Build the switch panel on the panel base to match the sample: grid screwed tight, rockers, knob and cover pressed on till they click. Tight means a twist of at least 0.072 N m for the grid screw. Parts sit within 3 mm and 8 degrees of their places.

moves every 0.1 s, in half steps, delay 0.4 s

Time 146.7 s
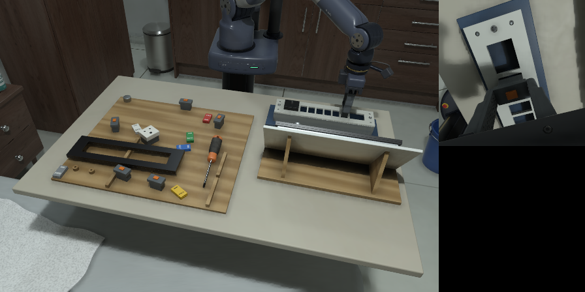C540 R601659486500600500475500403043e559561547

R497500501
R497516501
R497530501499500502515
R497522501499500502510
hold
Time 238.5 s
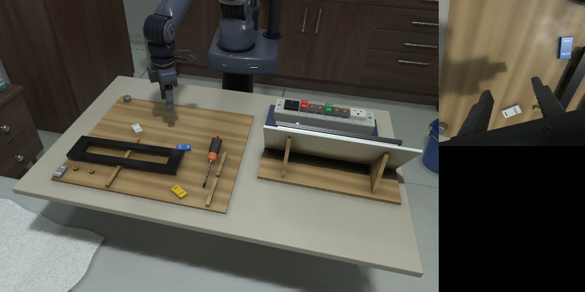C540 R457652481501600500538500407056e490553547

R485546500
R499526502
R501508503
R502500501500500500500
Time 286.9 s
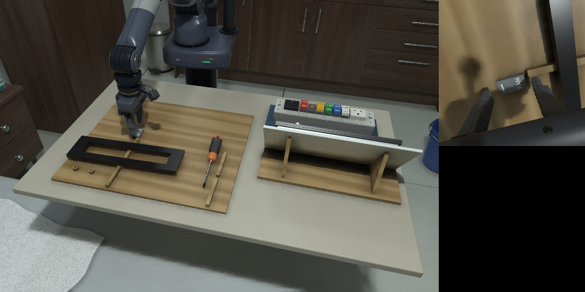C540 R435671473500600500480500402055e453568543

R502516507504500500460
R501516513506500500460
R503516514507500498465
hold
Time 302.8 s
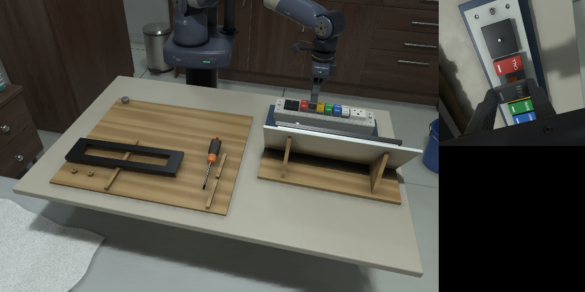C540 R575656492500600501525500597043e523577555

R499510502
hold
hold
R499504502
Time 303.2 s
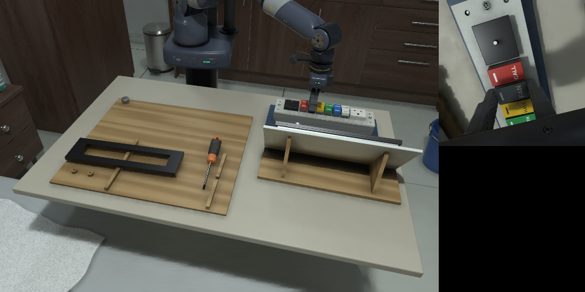C540 R576662492500600500524500597043e524579555

R499500502501500498514
R499500502501500498510
R497498501500500500500
hold
hold
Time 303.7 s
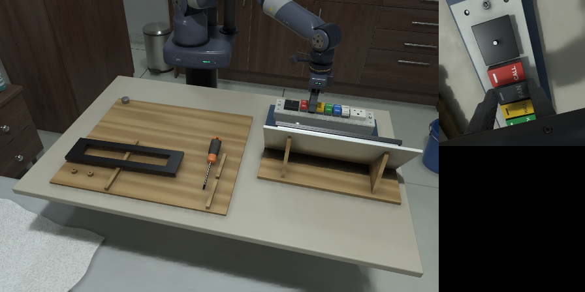C540 R576662492500600500524500597046e524579554

hold
R497464501
R490432504500496500488
R453430509500492500500
R414454517500490500500
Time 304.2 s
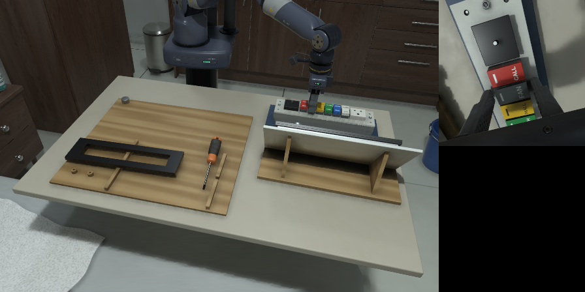C540 R576662492500600500524500597053e524579554

R389476520500490500500
R382492522500490500500
R378500520500488500500
R380500521500488500500
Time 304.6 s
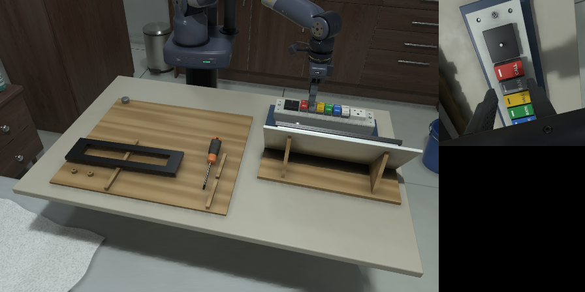C540 R572652493500600500521500598041e520572557

R381500524499490502500
R379500523499490502500
R379500523502490501500
R380500521502490501500
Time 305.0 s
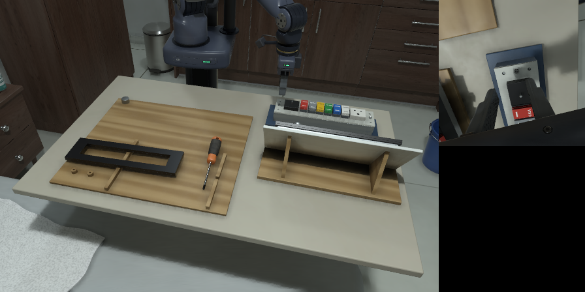C540 R547650497501600500513500599041e506555562

R380500521499490502500
R382500522499490502500
R379500523500490500500
R377500522502490501500
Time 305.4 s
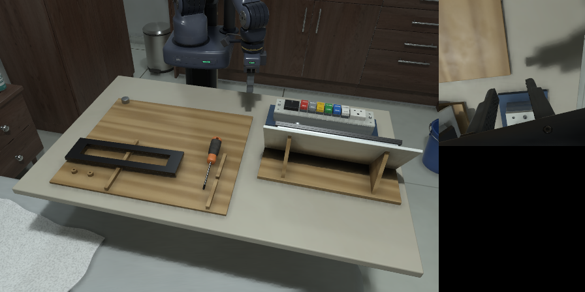C540 R518650502501600500504500600041e490543567

R379500523501490503500
R382500522499488502500
R382500522499488502500
R380502521499490502500
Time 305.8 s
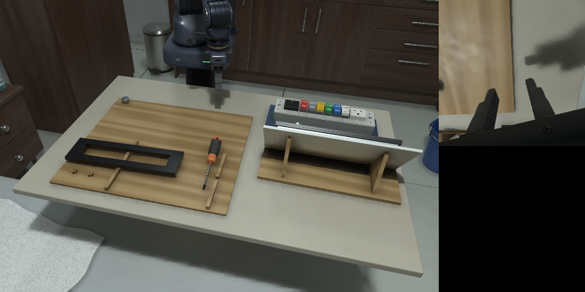C540 R496651506501600500498500600041e481539571

R377502522500490500500
R379502523502490501500
R382500522501490503500
R378502520499490502500
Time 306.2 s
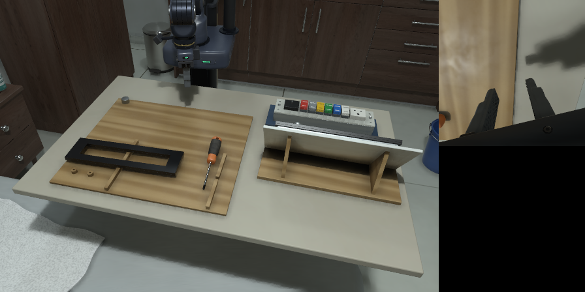C540 R470651511501600500489500599041e470537574

R380504519499490502500
R387510520499490502500
R407530517501492503500
R432550514501494503500
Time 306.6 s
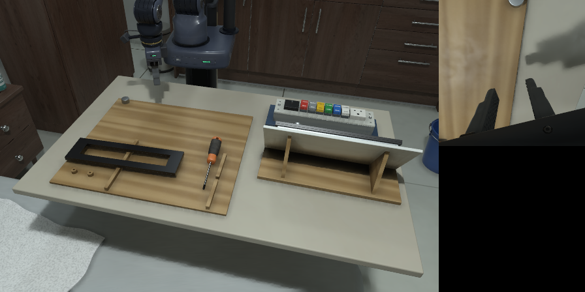C540 R441651516501600500481500598041e457537576

R464554505
R484544502
R497526501
hold
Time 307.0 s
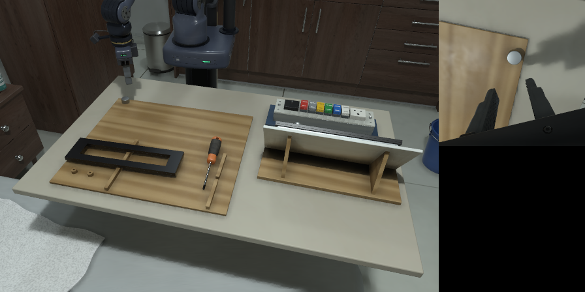C540 R419656520500600500474500597041e446541573

hold
hold
hold
hold
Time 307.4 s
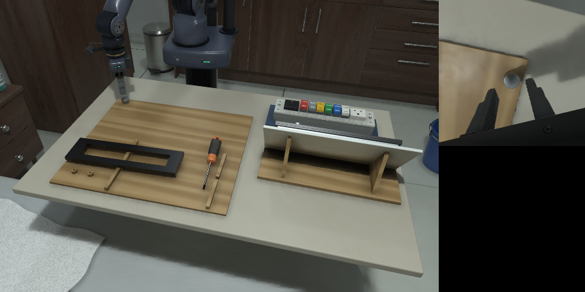C540 R415664521500600500473500596041e444544570

R502500501
hold
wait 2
R501524503
R501550503
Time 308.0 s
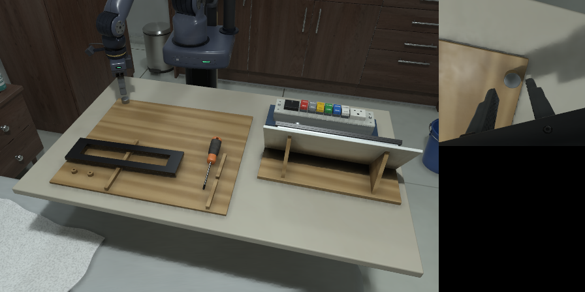C540 R416664521500600500473500596041e444544570

R501556503
R501544503
R501524503
R502508501
hold
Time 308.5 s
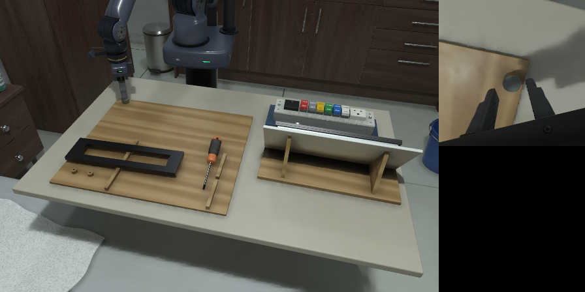C540 R416670521500600500473500596041e442546567

R499498502498500499460
R499498502
hold
hold
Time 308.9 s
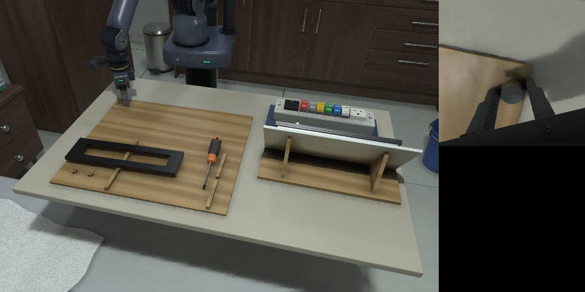C540 R416676521500600500473500596041e441549564

hold
hold
hold
hold
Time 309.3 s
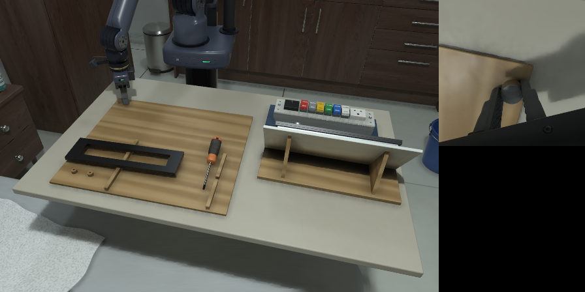C540 R416676521500600500473500596027e440549564

R500468500
R502432501
R509404499
R522396498
R555408492501502498500
R585434486501504498500
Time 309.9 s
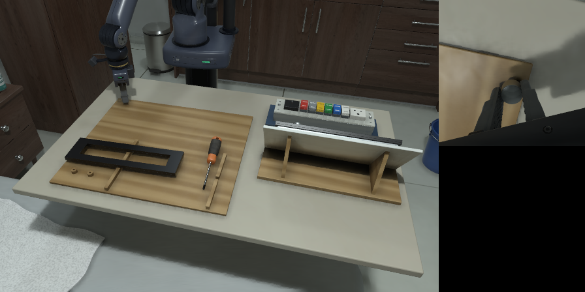C540 R416671521500600499473501596027e441548565

R605466484
R615486481500502500500
R618496480
R620498481501502498500
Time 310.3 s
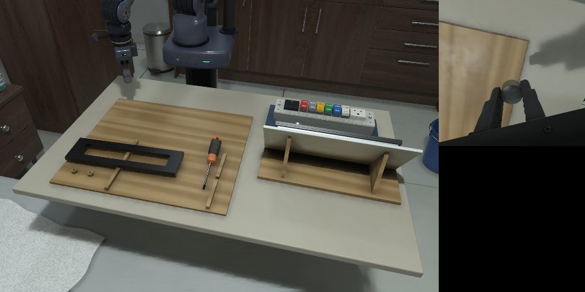C540 R424652519500600499474501597027e450538576

R617498482
R618498480499502497500
R618498480
R620498481499502497500
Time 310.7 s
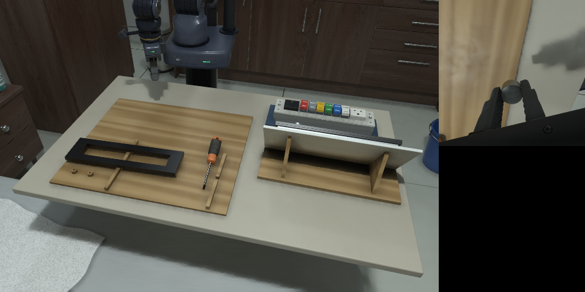C540 R449648515499600500476500597027e461535578

R618498480
R618498480501502498500
R616498479
R618498480498502499500
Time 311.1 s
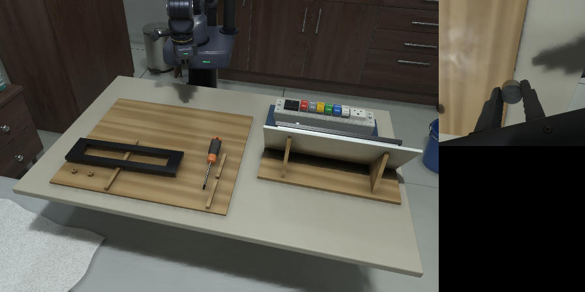C540 R474648511500600500477500597027e471536576

R620498481498502499500
R615498481499502497500
R613498480499502497500
R615496481
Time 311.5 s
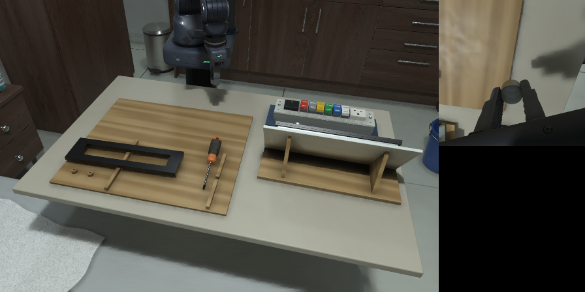C540 R503647506500600500479500598027e484540571

R614496483501502498500
R614498483
R612500482498502499500
R606506482498502499500
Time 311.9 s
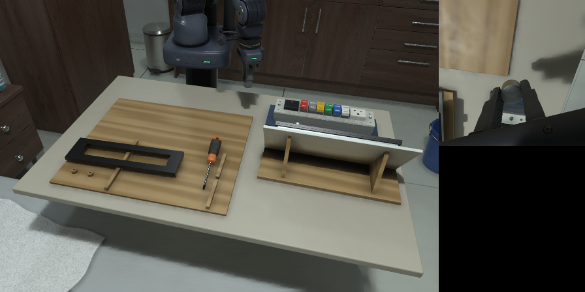C540 R525647502500600499480501598027e493544568

R574518488
R539528494
R513520499
hold
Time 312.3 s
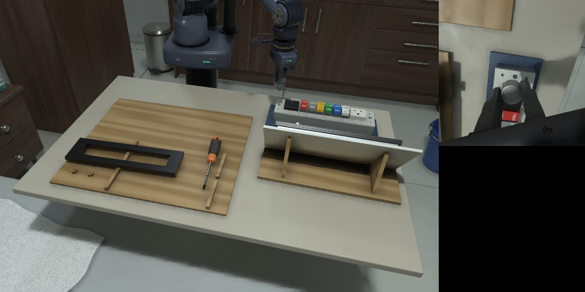C540 R550647498500600499481501598027e506553563

hold
hold
hold
hold
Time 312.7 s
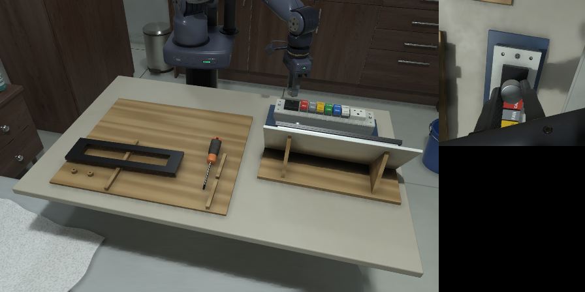C540 R558652496500600499482501598027e513561560

hold
R497498503
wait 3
R504516501
R509534504
R507536503
R503524503
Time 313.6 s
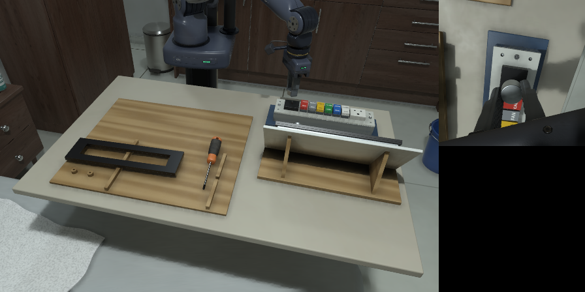C540 R558652496500600499482501598027e512560560

R499518502
R499516502
hold
hold
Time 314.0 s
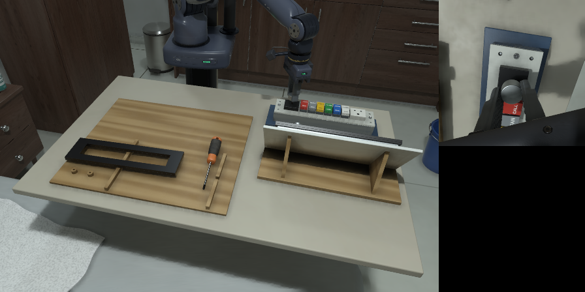C540 R560658496500600499482501598027e514564558

hold
R499506502
R499512502
R497516501
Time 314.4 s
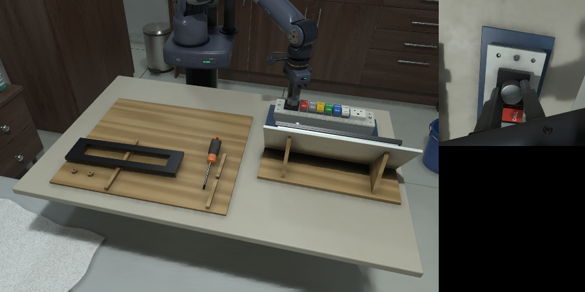C540 R560661497500600499482501598027e515565558

R497520501
R497522501
hold
hold
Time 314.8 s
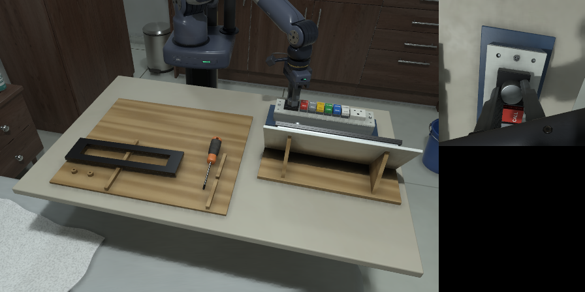C540 R560661496500600499482501598027e515565558

R497514501
R497506501
R497496501
R497490501
R497488501
